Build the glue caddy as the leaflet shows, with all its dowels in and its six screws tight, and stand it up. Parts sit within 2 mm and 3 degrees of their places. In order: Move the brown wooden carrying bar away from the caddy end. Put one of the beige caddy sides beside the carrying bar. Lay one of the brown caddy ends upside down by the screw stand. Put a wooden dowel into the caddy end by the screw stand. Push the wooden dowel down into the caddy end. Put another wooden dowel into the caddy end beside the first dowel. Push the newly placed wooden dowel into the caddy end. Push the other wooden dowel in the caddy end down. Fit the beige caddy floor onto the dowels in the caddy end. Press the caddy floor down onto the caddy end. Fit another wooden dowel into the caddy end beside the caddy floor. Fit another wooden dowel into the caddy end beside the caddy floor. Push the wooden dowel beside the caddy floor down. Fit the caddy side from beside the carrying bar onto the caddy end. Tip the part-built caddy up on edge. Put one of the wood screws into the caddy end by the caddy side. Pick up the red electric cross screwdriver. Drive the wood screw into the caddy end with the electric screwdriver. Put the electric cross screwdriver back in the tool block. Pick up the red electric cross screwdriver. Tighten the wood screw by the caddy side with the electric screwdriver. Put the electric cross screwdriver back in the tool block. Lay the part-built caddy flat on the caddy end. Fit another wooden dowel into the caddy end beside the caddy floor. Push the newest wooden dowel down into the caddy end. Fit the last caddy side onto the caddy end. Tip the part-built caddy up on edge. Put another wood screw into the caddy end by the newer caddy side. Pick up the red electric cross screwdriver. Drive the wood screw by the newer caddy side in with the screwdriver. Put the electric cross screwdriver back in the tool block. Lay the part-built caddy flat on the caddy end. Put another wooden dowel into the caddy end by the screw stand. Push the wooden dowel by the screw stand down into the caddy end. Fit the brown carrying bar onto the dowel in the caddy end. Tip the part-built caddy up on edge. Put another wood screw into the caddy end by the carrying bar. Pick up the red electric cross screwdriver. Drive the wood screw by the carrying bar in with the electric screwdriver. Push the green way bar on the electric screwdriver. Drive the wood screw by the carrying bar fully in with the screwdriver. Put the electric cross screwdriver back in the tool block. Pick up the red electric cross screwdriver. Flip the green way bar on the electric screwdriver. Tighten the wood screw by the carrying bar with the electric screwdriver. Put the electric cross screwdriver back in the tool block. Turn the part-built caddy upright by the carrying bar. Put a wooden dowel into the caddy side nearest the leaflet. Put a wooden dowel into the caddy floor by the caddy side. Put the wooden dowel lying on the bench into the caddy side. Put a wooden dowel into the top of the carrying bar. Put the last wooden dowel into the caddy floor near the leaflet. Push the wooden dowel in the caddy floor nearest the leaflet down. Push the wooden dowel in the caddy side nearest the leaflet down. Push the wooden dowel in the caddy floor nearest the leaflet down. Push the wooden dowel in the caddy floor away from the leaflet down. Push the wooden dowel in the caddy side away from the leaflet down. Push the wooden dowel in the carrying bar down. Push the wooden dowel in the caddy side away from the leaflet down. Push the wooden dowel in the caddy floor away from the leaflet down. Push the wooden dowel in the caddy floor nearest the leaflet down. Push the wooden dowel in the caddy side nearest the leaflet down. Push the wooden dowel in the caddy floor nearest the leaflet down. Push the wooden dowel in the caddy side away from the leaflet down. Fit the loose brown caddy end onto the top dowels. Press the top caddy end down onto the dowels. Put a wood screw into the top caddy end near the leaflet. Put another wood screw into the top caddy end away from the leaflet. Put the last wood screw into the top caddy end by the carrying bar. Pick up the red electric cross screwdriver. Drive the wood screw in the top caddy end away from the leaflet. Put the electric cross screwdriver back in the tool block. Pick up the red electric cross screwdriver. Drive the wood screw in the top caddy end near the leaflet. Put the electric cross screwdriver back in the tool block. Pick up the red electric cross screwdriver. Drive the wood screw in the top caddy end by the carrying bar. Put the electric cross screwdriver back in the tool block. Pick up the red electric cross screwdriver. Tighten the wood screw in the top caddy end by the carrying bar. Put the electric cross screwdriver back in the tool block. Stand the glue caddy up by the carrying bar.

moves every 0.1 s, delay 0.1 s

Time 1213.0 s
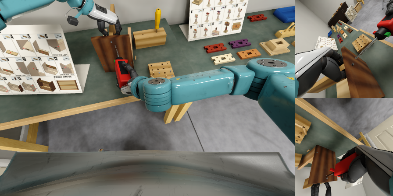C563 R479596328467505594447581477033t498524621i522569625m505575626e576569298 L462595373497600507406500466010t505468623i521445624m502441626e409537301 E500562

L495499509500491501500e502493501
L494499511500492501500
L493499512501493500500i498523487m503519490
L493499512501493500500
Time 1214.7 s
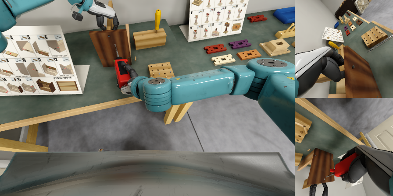C563 R479595331467505594447582477032t496524621i522568625m506575626e575570304 L458595386496600507412500452009t503468622i521447623m505440626e416538310 E500562

Lt519456475 B532500500
B518500500
L498499499
hold
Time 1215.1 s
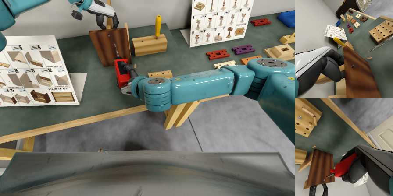C562 R481592332467506594447581476032t495524620i521567625m506575626e578565302 L460591387496600507413500451009t504468622i521447623m505440626e418533307 E500562

hold
hold
hold
L500500499500495500500
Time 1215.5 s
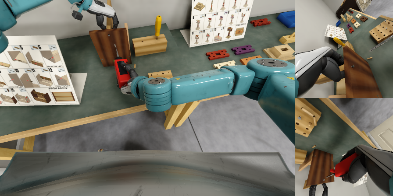C562 R481591332467505594447581477032t495524620i521567624m506575626e578565302 L460591387496600507413500451009t503467622i521447624m505440626e418533307 E500562

L500500500500489500500
L499500501500487500500
L498500502500487500500t521456475i498521488m500521489
L498500504500487501500
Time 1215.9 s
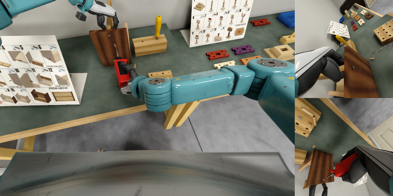C562 R482591332467505594447581477032t495524620i521567624m506575626e578565302 L461591388496600507420500440008t501467622i521448623m505439626e416531306 E500562

L497500506500488501500
L497499508500490501500t522457476m495522488
L497499510501491501500
L497499511501492501500
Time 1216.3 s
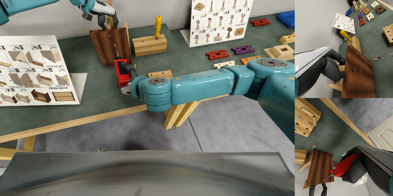C562 R481591332467505594447581477032t495524620i521567624m506575626e578565302 L460591390495600505430500428007t501466621i521449623m508439626e417530307 E500562

L497498511501493501500t525456475i498518489
L497499510501494501500
L497499509
L497499506501497501500
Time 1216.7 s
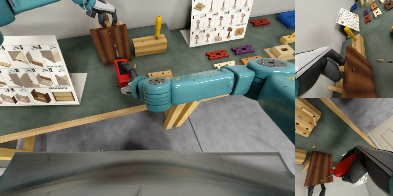C562 R481591332467505594447581477032t495524620i521567624m506575626e578565302 L460591393495600504436500423007t500467622i521449623m506439626e420531308 E500562

Lt526456474i498518490
hold
hold
B503502500
